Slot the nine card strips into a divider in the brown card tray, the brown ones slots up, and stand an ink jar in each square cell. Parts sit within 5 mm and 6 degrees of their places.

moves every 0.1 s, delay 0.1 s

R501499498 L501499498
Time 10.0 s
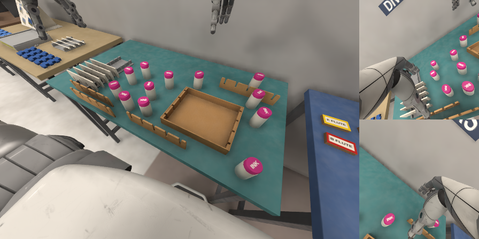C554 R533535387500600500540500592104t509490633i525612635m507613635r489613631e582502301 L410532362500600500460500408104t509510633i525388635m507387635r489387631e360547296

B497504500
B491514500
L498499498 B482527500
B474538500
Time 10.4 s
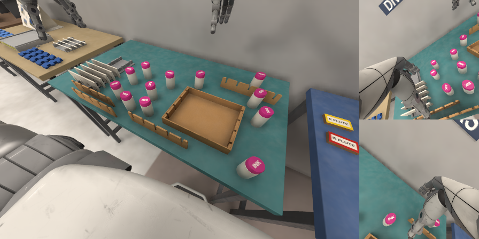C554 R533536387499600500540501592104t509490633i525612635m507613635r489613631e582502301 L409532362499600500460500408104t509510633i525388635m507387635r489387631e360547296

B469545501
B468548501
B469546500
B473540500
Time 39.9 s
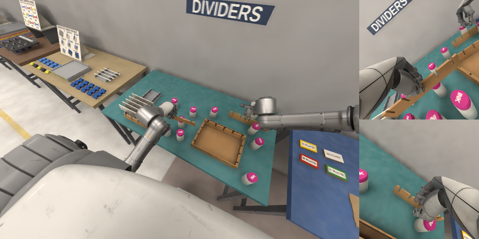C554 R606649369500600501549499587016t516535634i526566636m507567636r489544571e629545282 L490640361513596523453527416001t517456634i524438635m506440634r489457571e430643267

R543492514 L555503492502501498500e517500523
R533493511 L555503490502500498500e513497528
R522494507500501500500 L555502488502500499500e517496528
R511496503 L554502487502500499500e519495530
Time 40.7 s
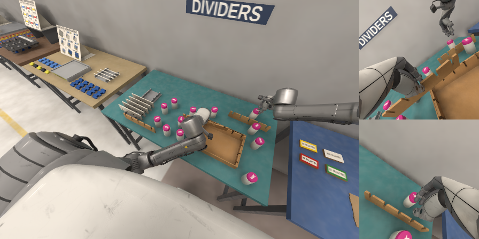C554 R629645377499600500551501586016t516535634i526566636m507567636r489544571e629543281 L537642353515594529453533418001t517456634i524438635m506440634r489457571e445641288

L540518485e517490525
L541522483501501499500e520489527
L540521483501501499500e524489522
L530516487e522494510
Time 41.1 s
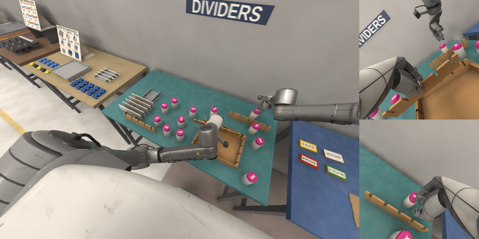C554 R629645377499600500551501586016t516535634i526566636m507567636r489544571e629543282 L556649347516594531454535419001t517456634i524438635m506440634r489457571e453637298

L520510490e517498500
L510505494
L503501497
L500499499
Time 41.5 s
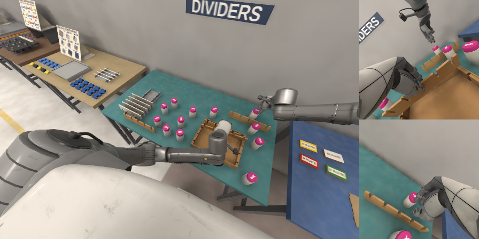C554 R629645377499600500551501586016t516535634i526566636m507567636r489544571e629543281 L566655343517593532454536419001t517456634i524438635m506440634r489457571e459636300

hold
hold
hold
hold
hold
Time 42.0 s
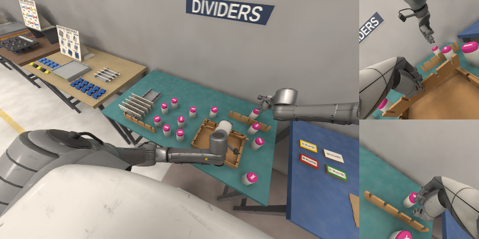C554 R629645377499600500551501586016t516535634i526566636m507567636r489544571e629543281 L567655343517593532453536419001t517456634i524438635m506440634r489457571e460636299

hold
R497499499 L497500500
hold
L497499500
R498498500
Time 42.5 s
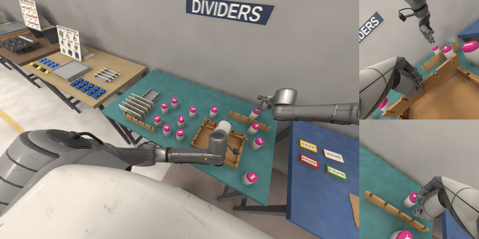C554 R629645377499600500551501586016t516535634i526566636m507567636r489544571e629543281 L566655343517593532453536419001t517456634i524438635m506440634r489457571e460636299

hold
hold
L498501498500503500500
L497503498501507501500
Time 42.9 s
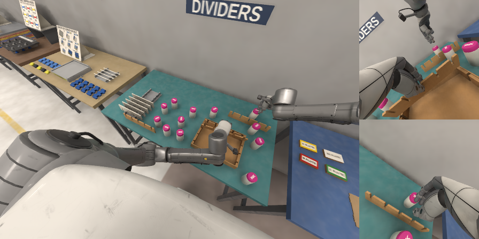C554 R629645377499600500551501586016t516535634i526566636m507567636r489544571e629543282 L566655343517593532454536419001t517456634i524438635m506440634r489457571e459636299

L496504498501508501500
L496504499501507500500
L497504498500505500500
L498503499
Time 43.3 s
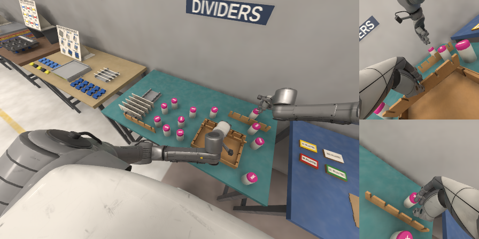C554 R629645377499600500551501586016t516535634i526566636m507567636r489544571e629543282 L565657342519593531445536425001t517456634i524438635m506440634r489457571e455636301

L499502499500501500500
L499502499
L498501498
hold
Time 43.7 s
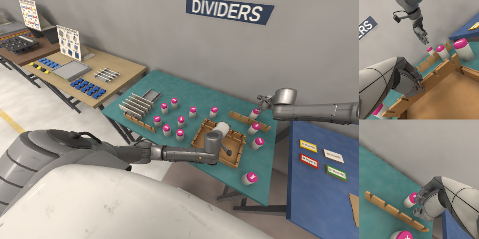C554 R629645377499600500551501586016t516535634i526566636m507567636r489544571e629543282 L565658342520593530444536426001t517456634i524438635m506440634r489457571e454636302

hold
hold
L499500499
L498502498
L498502497
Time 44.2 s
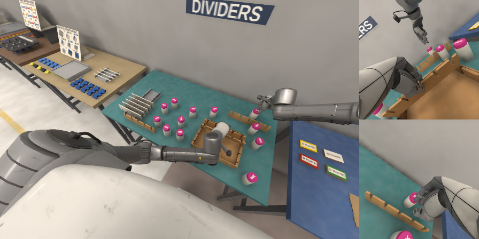C554 R629645377499600500551501586016t516535634i526566636m507567636r489544571e629543282 L565659342520593530444536426001t517456634i524438635m506440634r489457571e454636302

L497502497
L498502497
L498502497
L498501497
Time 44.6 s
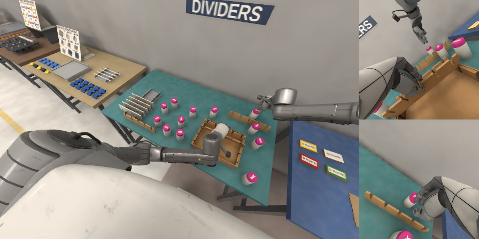C554 R629645377499600500551501586016t516535634i526566636m507567636r489544571e629543282 L564660341520593530444536426001t517456634i524438635m506440634r489457571e453636301

L497501498
hold
hold
hold
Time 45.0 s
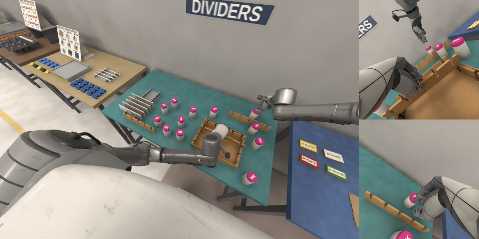C554 R629645377499600500551501586016t516535634i526566636m507567636r489544571e629543282 L564661340520593530444536426001t517456634i524438635m506441634r489457571e452636300

L501500504494500503500
L503501508488500507500e516491517
R499499499 L505501509485500509500e521488520
L505502509484500509500e522488519
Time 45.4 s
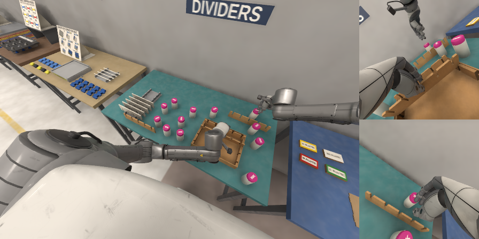C553 R629644377499600500551501586016t516535634i526566636m507567636r489544571e629543282 L565661342514597520442525423001t517456634i524438635m506441634r489457571e455635303

L505505509484500509500
L504508508485500509500
L502509504490500506500
L500510501
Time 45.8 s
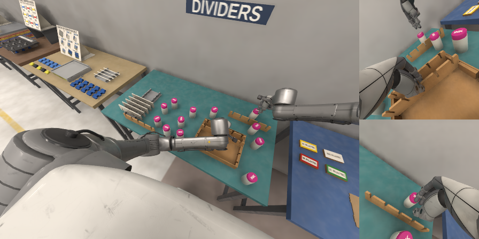C554 R629645377499600500551501586016t516535634i526566636m507567636r489544571e629543281 L567665345501600498440499420001t517456634i524438635m506441634r489457571e464630309

L499508500
L498505499
L498502499
hold
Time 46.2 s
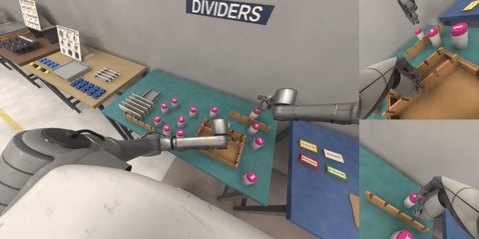C554 R629644377499600500551501586016t516535634i526566636m507567636r489544571e629543281 L567668345501600497440498420001t517456634i524438635m506441634r489457571e465630309

hold
R492507502t500498500i500502500m500501500 L499500500t500498499i499505498m500504498
R485516505500500499500t499497500i500503500m500502500 Lt500499500i500502500m500501500
R478524508e484524516 Lt500499500i500499500m500499500
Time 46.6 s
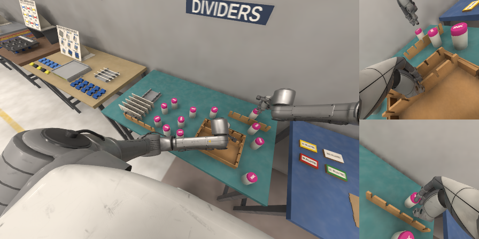C554 R628646377499600500551501586016t516534634i526567636m507567636r489544571e628544282 L567668345501600497440498420001t517457634i524439635m506441634r489457571e465630309

R475527510501500499500e481527518 Lt500499500
R478523508 L498499499t500500499i500498500m500499500
R484517505 L499498499m500499500
R491508502 Lt500503499i500497500m500496500
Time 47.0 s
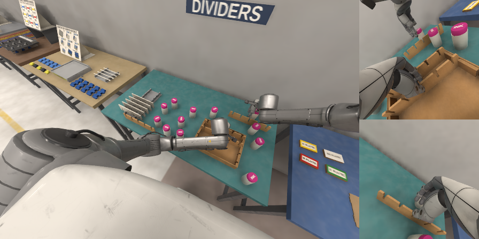C554 R619656381500600500551500586021t515532634i526569636m507569636r489544571e623553287 L567668345501600497440498420004t517458635i524437635m506439634r489457571e465630309

L499495499t499508500i500495500m500493501
R499500499 L499486499i501496500
L498476500t499505500i501498500m501497501e501489517
L495471502t500501500i501501500m501500500e497484526
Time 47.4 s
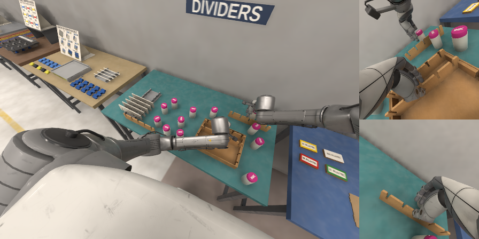C554 R617659382500600500551500586021t515532634i526569636m507569636r489544571e621556288 L567666345501600497440498420015t516464634i525433635m506433635r489457571e465630309

L490470505e494488520
L477475511m500501500e486496509
L464480519
L455485524
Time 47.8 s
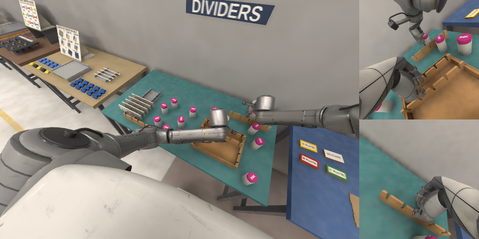C554 R617659382500600500551500586021t515532634i526569636m507569636r489544571e621556288 L560654348501600497440498420016t516466634i526433635m507433635r489457571e461626316

R498498499 L452487526501500500500
L450490527
L450490527501500501500
L451490526e458488510
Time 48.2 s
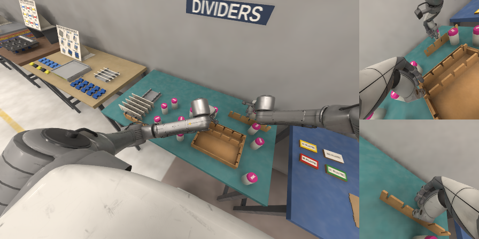C554 R617659382500600500551500586021t515532634i526569636m507569636r489544571e621556288 L541649359501600498440499420016t516466634i526433635m507434635r489457571e445625319

L451490526e458485509
L451490526e459485506
L451490526e460484504
L452490526501500500500e461483503
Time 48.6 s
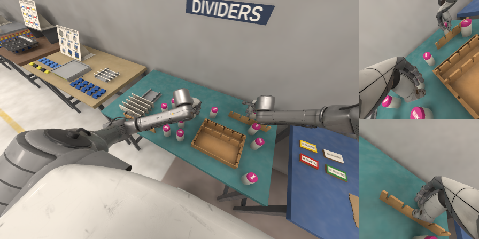C554 R617659382500600501551500586021t515532634i526569636m507569636r489544571e622556288 L520645370501600498440499420016t516466634i526433635m507434635r489457571e427620321

L452490526
L454490525
L457491523
L467493517
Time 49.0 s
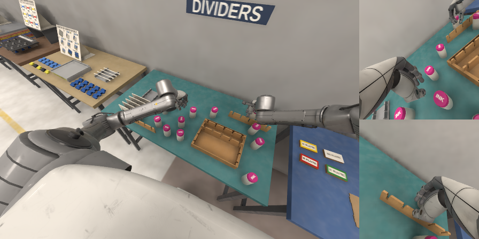C554 R617659382500600500551500586021t515532634i526569636m507569636r489544571e622556288 L501641381501600499440500420016t516466634i526433635m507434635r489457571e410612321

L477495511501500501500
L489497505
L496497502
hold
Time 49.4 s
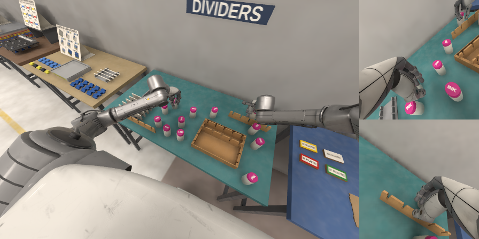C554 R618659382500600500551500586021t515532634i526569636m507569636r489544571e622556288 L492639386500600500440500420016t516466634i526433635m507434635r489457571e403608321

hold
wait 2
L502499498
R501499498 L502500497
hold
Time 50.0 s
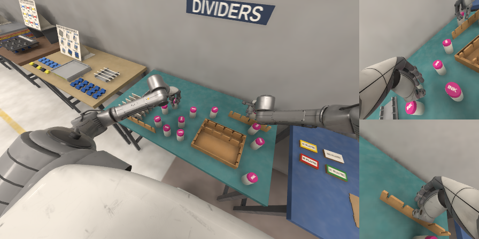C554 R617659382500600500551500586021t515532634i526569636m507569636r489544571e622556288 L493639386500600500440500420016t516466634i526433635m507434635r489457571e403608321

L501499498
R500499498
hold
R500503498
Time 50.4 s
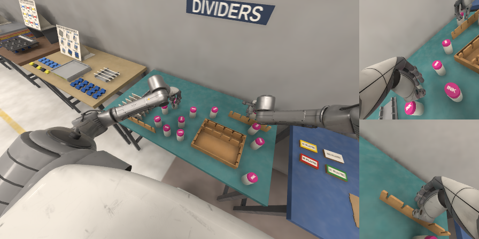C554 R618659382500600500551500586021t515532634i526569636m507569636r489544571e622556288 L493639385500600500440500420016t516466634i526433635m507434635r489457571e403608321

R500511498
R500518498
R500521498 L500499499
R501518498
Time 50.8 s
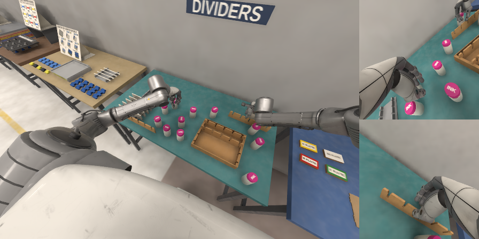C554 R618662381500600500551500586021t515532634i526569636m507569636r489544571e621560288 L493639386500600500440500420016t516466634i526433635m507434635r489457571e403608321

R500512498
R500506498
R500502498500501500500
hold
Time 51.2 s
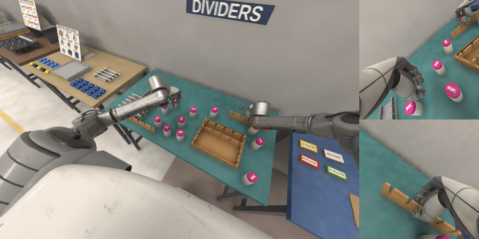C554 R618669381500600500551500586021t515532634i526569636m507569636r489544571e620565288 L493639386500600500440500420016t516466634i526433635m507434635r489457571e403608321

hold
hold
Rt501505500i500497500m499495499
hold
Rt501505500i500497500
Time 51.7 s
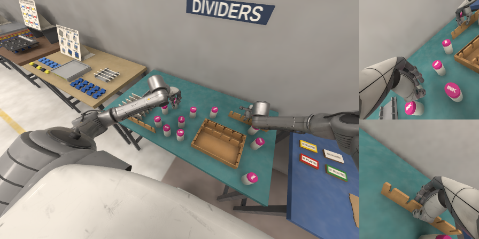C554 R618669381500600500552500585021t515532634i526569636m507569636r489544571e619565288 L493639386500600500440500420016t516466634i526433635m507434635r489457571e403608321

Rt501506500i500496500m500495499
Rt501507500i500496500
Rt501508499i499495499m500495499
Rt501507498i499494498m500495498
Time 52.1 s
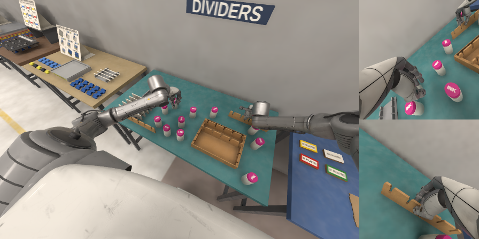C554 R618669381500600500552500585006t517540634i526564636m506562634r489544571e619565288 L493639386500600500440500420016t516466634i526433635m507434635r489457571e403608321

Rt502511497i499494498
Rt502512496i499494498m500494497
Ri499494498
Rt502513496
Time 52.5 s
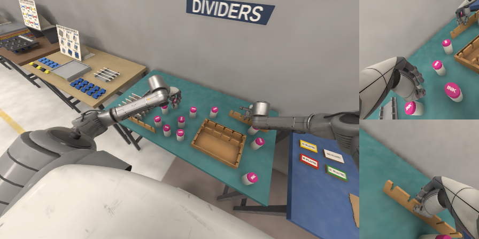C554 R618669381500600500552500585002t517543634i525561635m507560634r489544571e619565288 L493639386500600500440500420016t516466634i526433635m507434635r489457571e403608321

Rm499494497
L498499498t500502500i500498500m500497500
R500497498e496497504 L490502496500499500500t500503500i500497500
R500493498 L480505493500498500500
R499483499 L467510489500497500500
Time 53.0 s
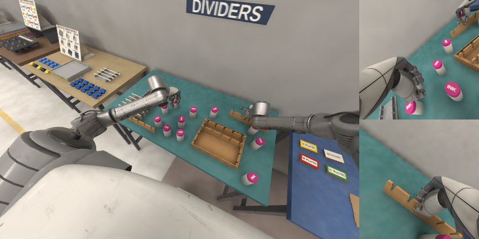C554 R618669381500600500552500585001t517543634i525561635m506560634r489544571e619565288 L492639385500600500440500420018t516466634i526433635m507432635r489457571e402608320

R500474498 L457512487500497500500
R499465497 L452514485500497500500
R497459497e505467501 L450515485500497500500
R495454495e506462498 L450515485500496500500
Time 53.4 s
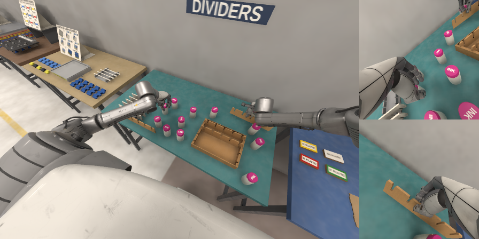C554 R618660381500600500552500585001t517543634i525561635m506560634r489544571e622557288 L475645380500600500444500417022t515468634i526431635m507431635r489457571e389606308

R492453493500500500500e506461496 L450515485500496500500
R487461489501499499500 L451515485500496500500
R482472485502499498500 L452515485500496500500
R472485477503500498500 L454515486500497501500
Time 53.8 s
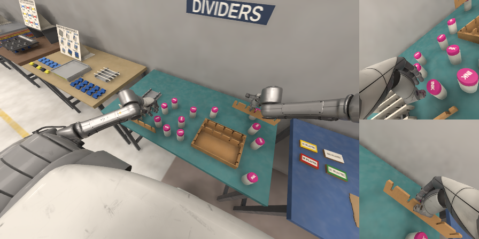C554 R614641379501600502552498586001t517543634i525561635m506560634r489544571e626541285 L455651375501600500448501414022t515468634i526431635m507431635r489457571e375601293

R462494470505500497500e505499495 L459515487500497501500
R456501466506499496500e501506499 L469511490
R454504465506499496500e499510502 L479507493500498500500
R454506465506499497500e496514505 L489504496
